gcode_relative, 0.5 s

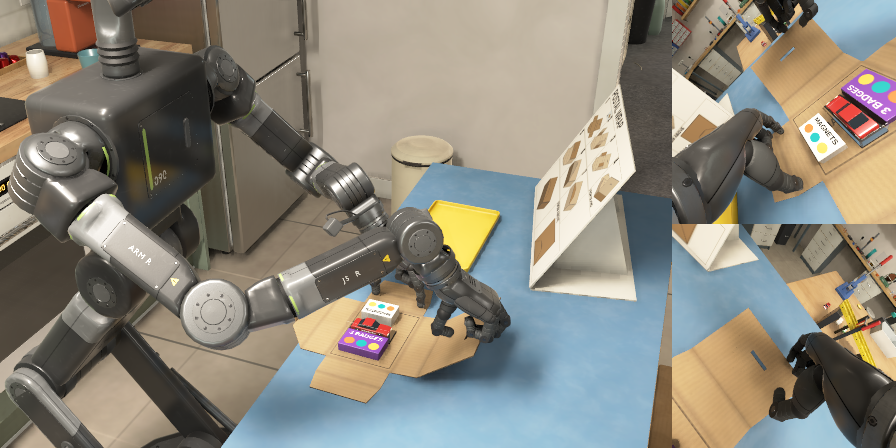R 607 -20 74, -7 -3 -100, 93 36 -8, 27, tips 16 16 107, 16 74 107, 6 43 75, -10 40 67, -21 39 60. L 438 135 16, 1 -1 -100, -100 9 -1, 53, tips 14 0 125, 15 -91 127, 6 -45 63, -10 -43 56, -22 -41 51. Base. Camera 834 -1014 869, -36 79 -50, 92 39 -3

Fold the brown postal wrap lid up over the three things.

T1 G91 G1 X-29.3 Y4.3 Z26.0 A0.3 B0.0 C-5.6 S0.0
T1 M100 (thumb) 2.0 20.1 -5.4
T1 M100 (index) 2.6 -10.7 -5.0
T1 M100 (middle) 0.0 0.1 -4.3
T1 M100 (ring) 0.1 0.3 -3.7
T1 M100 (little) 0.6 0.0 -4.0
T2 G91 G1 X-0.1 Y0.3 Z0.3 A0.0 B0.0 C0.0 S38.5
